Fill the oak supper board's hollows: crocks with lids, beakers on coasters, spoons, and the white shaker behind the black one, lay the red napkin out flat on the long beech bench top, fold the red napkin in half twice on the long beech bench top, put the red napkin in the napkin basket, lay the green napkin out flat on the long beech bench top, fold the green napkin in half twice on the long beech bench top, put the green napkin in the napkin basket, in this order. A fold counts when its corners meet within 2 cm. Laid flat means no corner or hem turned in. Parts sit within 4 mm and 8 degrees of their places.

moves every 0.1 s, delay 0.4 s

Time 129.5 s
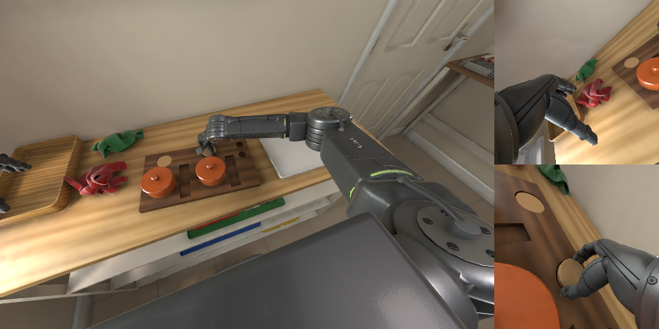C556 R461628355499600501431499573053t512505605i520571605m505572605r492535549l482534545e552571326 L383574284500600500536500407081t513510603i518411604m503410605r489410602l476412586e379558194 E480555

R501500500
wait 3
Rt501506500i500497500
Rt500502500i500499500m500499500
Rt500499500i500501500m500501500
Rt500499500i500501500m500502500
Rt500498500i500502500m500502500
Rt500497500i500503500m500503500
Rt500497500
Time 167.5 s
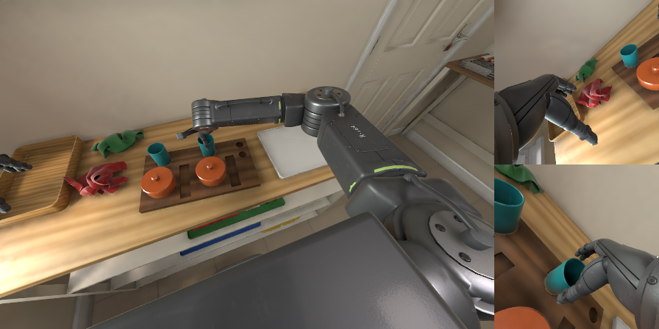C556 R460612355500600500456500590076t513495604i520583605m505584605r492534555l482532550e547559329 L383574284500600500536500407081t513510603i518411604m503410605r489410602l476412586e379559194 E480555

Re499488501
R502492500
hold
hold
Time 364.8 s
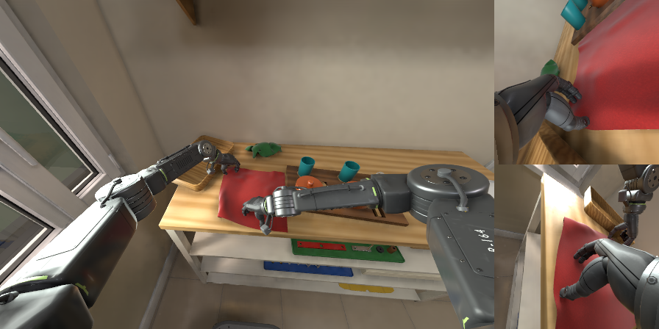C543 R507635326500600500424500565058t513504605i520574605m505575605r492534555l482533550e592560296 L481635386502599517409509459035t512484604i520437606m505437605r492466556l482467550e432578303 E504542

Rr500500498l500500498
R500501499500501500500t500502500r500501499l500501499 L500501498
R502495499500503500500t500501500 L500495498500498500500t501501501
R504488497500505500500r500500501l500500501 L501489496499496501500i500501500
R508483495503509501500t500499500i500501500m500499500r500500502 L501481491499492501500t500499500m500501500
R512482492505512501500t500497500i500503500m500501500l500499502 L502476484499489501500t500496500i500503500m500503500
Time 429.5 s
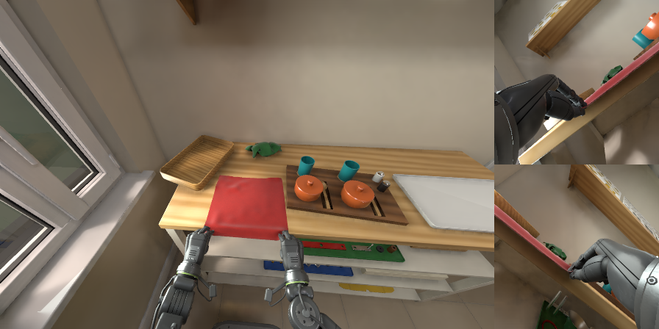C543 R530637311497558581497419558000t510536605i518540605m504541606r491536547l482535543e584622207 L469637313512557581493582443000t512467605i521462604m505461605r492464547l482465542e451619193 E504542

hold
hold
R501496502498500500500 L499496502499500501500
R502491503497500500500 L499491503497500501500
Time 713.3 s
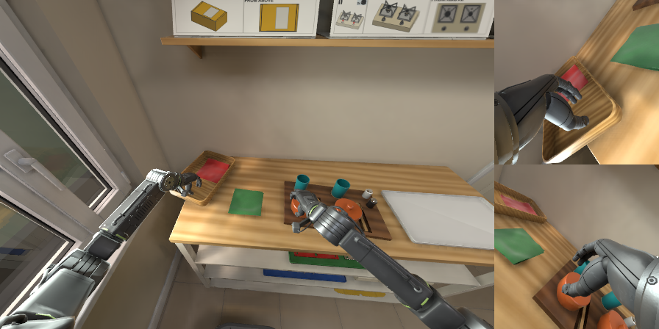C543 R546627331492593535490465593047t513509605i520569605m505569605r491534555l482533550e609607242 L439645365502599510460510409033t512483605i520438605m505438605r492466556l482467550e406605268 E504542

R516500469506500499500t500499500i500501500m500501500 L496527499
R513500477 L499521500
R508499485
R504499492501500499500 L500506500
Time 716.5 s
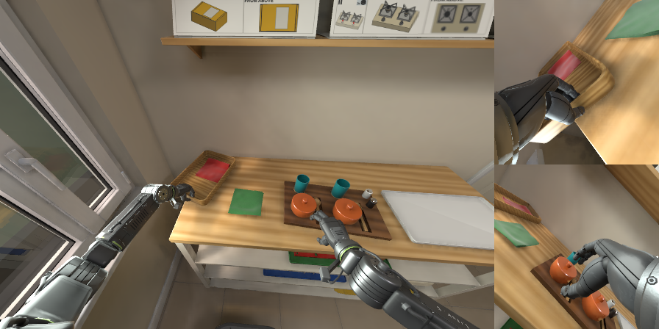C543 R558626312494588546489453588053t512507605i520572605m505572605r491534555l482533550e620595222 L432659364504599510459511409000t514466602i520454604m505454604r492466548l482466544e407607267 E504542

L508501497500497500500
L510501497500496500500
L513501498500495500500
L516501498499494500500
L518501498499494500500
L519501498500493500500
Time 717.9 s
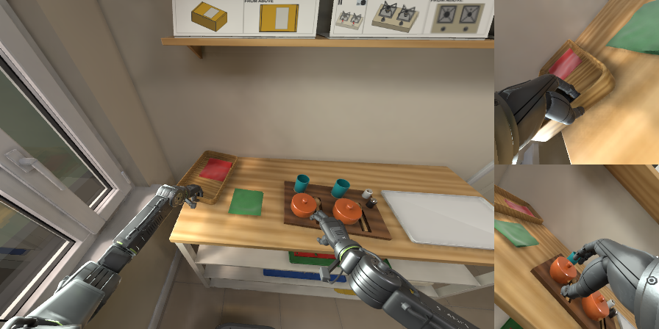C543 R558626313494588547489453588053t512507605i520572605m505572605r491534555l482533550e620595222 L444660363502599510475510404000t513466602i520454604m503454604r492465548l482465543e416614266 E504542

L521500503500493500500
L519500504500493500500
L517500504500494500500t504480491i497512495m501510495r499499499
L515500504500494500500
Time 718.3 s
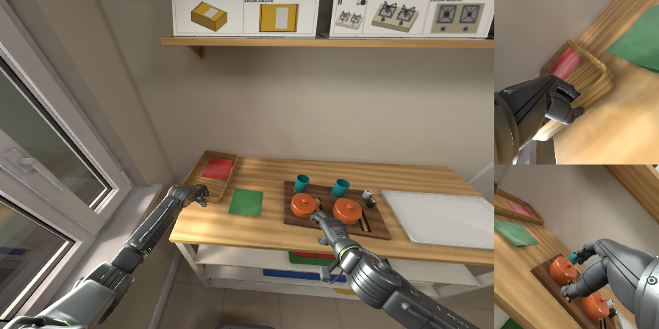C543 R558626313494588546489453588053t512507605i520572605m505572605r491534555l482533550e620595222 L451660364501599510484510402000t513466602i520454604m503454604r492465548l482465543e422616267 E504542

L512500503501495500500
L510501503501496500500
Lm499508495
hold
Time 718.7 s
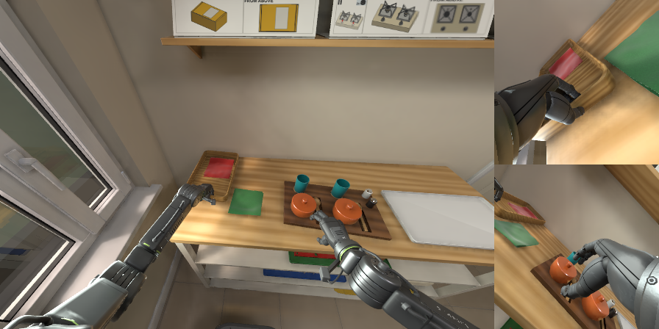C543 R557626313494588546489453588053t512507605i520572605m505572605r491534555l482533550e620595222 L457660366501600510491510401000t513466603i520454604m505454604r492464547l482465543e428618269 E504542

hold
hold
L500500499
hold
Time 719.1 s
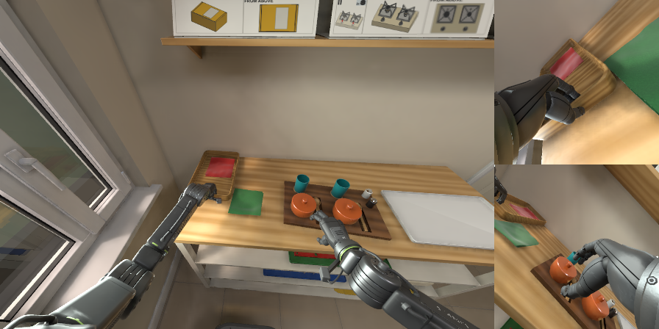C543 R557626313494588547489453588053t512507605i520572605m505572605r491534555l482533550e620595222 L460660367500599511495511401000t513466603i520455604m505454603r491464547l482465543e430618269 E504542

hold
L499500500
Lt504483492i498510495m500508496
Lt501493497i499504498m500503498
L500501499t500501500i500499500m500499500
Lt500501500i500499500
Lt500501500i500498500m500498500
Lt500502500i500498500m500498500
Lt500504500i500495500m500495500
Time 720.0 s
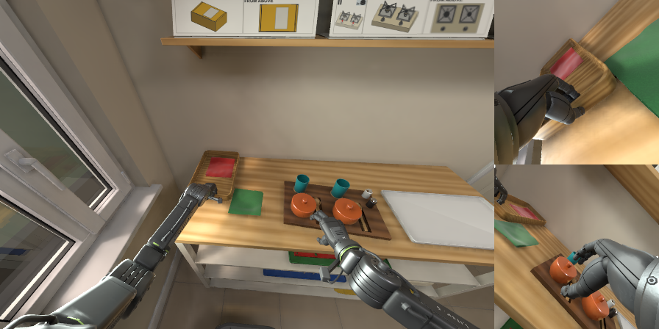C543 R557626313494588547489453588053t512507605i520572605m505572605r491534555l482533550e620595222 L460660367500599511495511401001t513467603i520454604m505453603r491464547l482465543e430618269 E504542

Lt500512501i500489501m500489501r500500501l500502502
Lt500513501i500488501m500489501r500502505l500501504
Lm500492501r500501504l500501504
Li500496500r500502504
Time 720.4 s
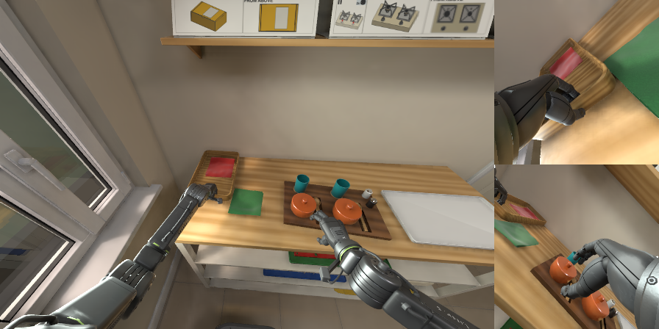C543 R557626312494588546489453588053t512507605i520572605m505572605r491534555l482533550e620595222 L460660367500599510495510401006t513469603i520451604m505451603r491464547l482465543e430619269 E504542

Li500498500r500502503
Lm500499501l500500501
Lr500500502l500500501
Lt500501500l500500501
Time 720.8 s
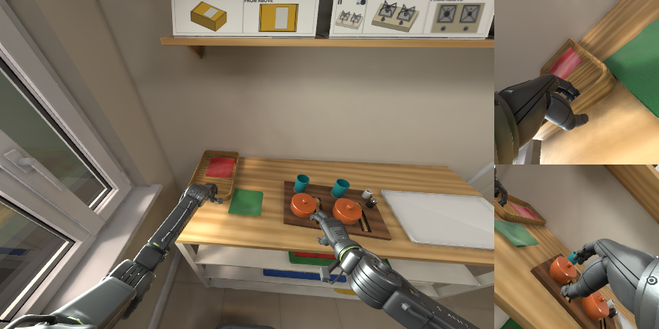C543 R557626312494588546489453588053t512507605i520572605m505572605r491534555l482533550e620595222 L460660367500599511495511401030t513482604i520439605m505439605r491465551l482467547e430619269 E504542

Ll501500501
Lr500499501l501500501
Ll500500501
Ll500500501
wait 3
L499500500
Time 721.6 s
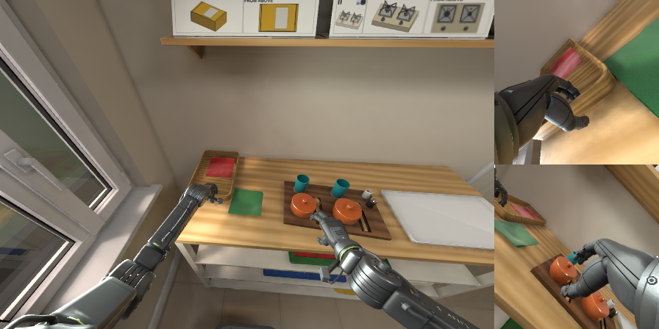C543 R557626312494588546489453588053t512507605i520572605m505572605r491534555l482533550e620595222 L460660367500599511495511401033t512484604i520438605m505438606r491466555l482467550e430619269 E504542

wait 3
L499493498
L499486498
L499475497
L502467496500500499500t500503501i500497500m500497500
L511468491498501500500
L523474485497503500500t500502500
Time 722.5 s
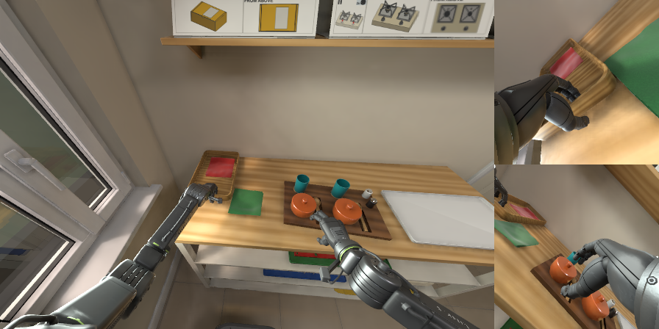C543 R557626312494588546489453588053t512507605i520572605m505572605r491534555l482533550e620595222 L460659367500599510495510401033t512484604i520438605m505438606r491466555l482467550e430618269 E504542

L533483479495506500500t500505500i500495500m500495500
L539490476495507500500t500502500i500498500m500498500
L541495474494507501500t500506500i500494500m500494500
L542498472494507501500t500502500i500498500m500498500
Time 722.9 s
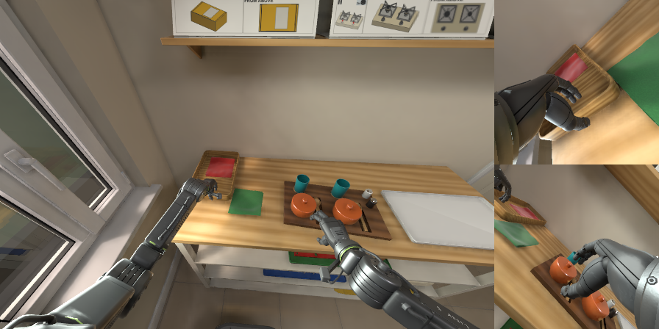C543 R558626312494588546489453588053t512507605i520572605m505572605r491534555l482533550e620595222 L462650365501600509494509401039t512486605i520435605m505435606r491466555l482467550e430618269 E504542

L541503472494507501500t500507500i500493500m500493500
L541507471495507500500t500502500i500498500m500498500
L539511471495507500500t501507500i500494500m500494500
L538513471495507500500t501503500i500497500m500497500e511504497
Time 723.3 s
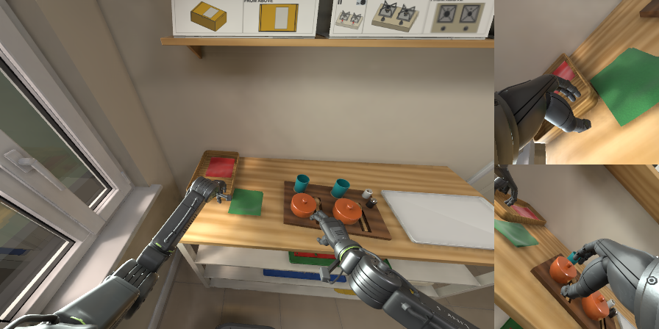C543 R557626312494588546489453588053t512507605i520572605m505572605r491534555l482533550e620595222 L475647357500600504487504401049t512491605i520430605m505430606r491466555l482467550e434619269 E504542

L533518474496506501500t500508500i500492500m500492500e509503498
L528522479497505501500t500509500i500491500m500491500e504500501
L518524486e498498502
L509522492e496498502
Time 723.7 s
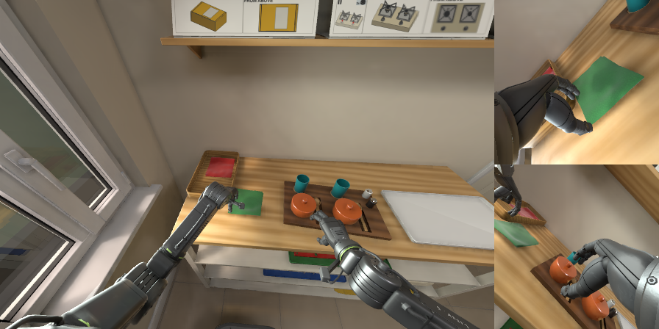C543 R557626312494588546489453588053t512507605i520572605m505572605r491534555l482533550e620595222 L488650349500600498479498402060t513497605i520424606m505424606r491466555l482467550e439621267 E504542

L503515496499501499500
L500508498
hold
hold
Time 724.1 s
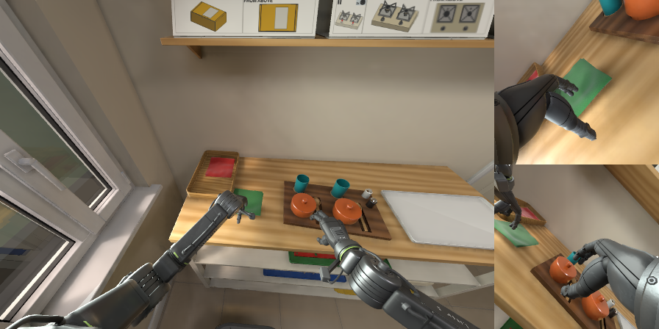C543 R557626313494588546489453588053t512507605i520572605m505572605r491534555l482533550e620595222 L495657344499600496475495403078t513506605i520415606m505416606r491466555l482467550e439621268 E504542

hold
L498503499
L497507498500501501500
L497509498
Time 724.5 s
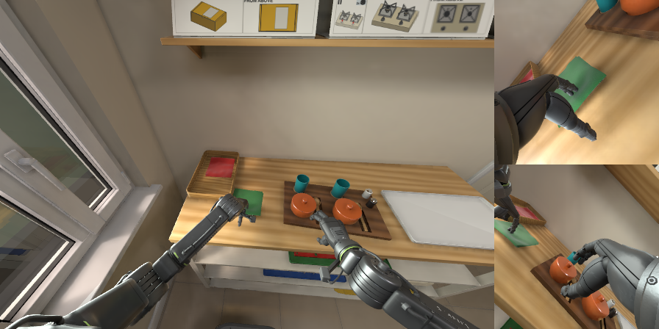C543 R557626312494588546489453588053t512507605i520572605m505572605r491534555l482533550e620595222 L495659343499600495475495403078t513506605i520415606m505415606r491466555l482467550e438621268 E504542

L497508498
L498506498
L499503497
L498502494
L498502490i500501500m500501500
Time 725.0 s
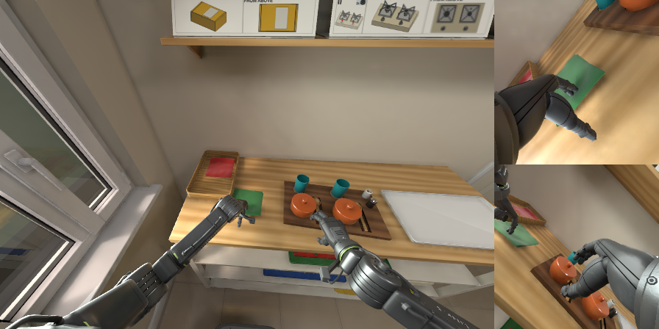C543 R557626312494588546489453588053t512507605i520572605m505572605r491534555l482533550e620595222 L495662343498600495474495404078t513506605i520415606m505415606r491466555l482467550e438621267 E504542

L498502486
L498502481i500502500m500503500
L498502478i500502500
L498501477
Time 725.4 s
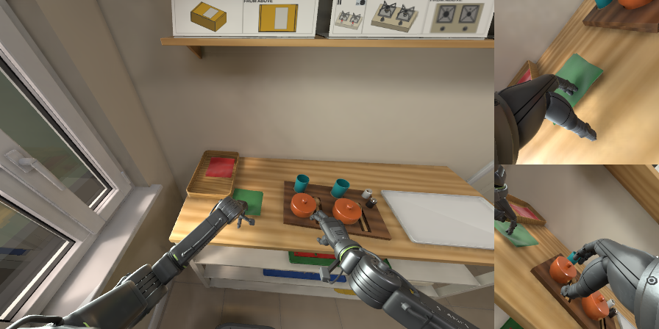C543 R557626313494588546489453588053t512507605i520572605m505572605r491534555l482533550e620595222 L495662342498600496474495404079t513506605i520414605m505414605r491466555l482467550e438622266 E504542

L498501476m500503500
L498501476
L498501476m501503501
L498501477
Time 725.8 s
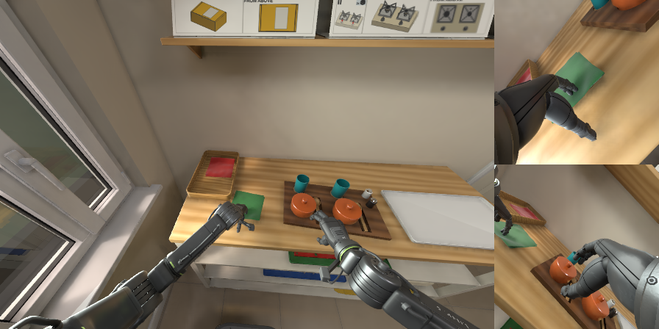C543 R557626313494588546489453588053t512507605i520572605m505572605r491534555l482533550e620595222 L494662337498600496474496403078t513506605i520416605m505414605r491466555l482467550e436623262 E504542

L498501478
L497501479500500500500m500503501
L497503482504500499500
L497505484509500497500i500501501
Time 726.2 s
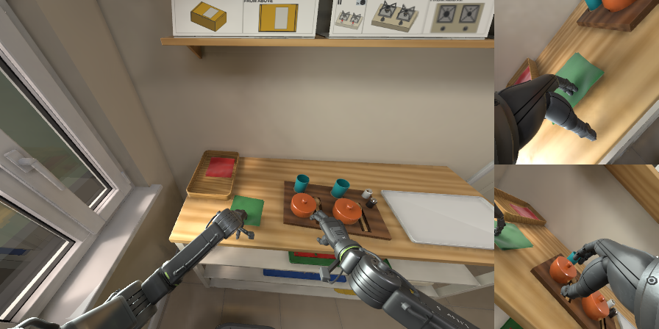C543 R557626313494588546489453588053t512507605i520572605m505572605r491534555l482533550e620595222 L494662330498600496474496403078t513506605i520416605m506415605r491466555l482467550e434625257 E504542

L498507486514500495500i500500501
L498509487518500494500
L498510487521500494500i500501500
L498511487522500494500
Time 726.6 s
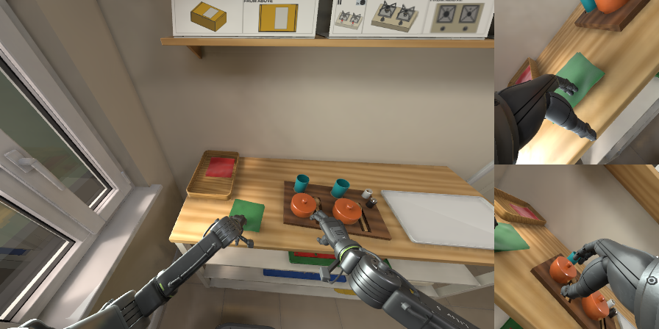C543 R557626313494588546489453588053t512507605i520572605m505572605r491534555l482533550e620595222 L494663325499600500474500403078t513506605i520416605m506415605r491466555l482467550e431626252 E504542

L498511487523500493500e495502459
L498511487523500493500
L498510486523500493500i500501500
L499510485523501493500
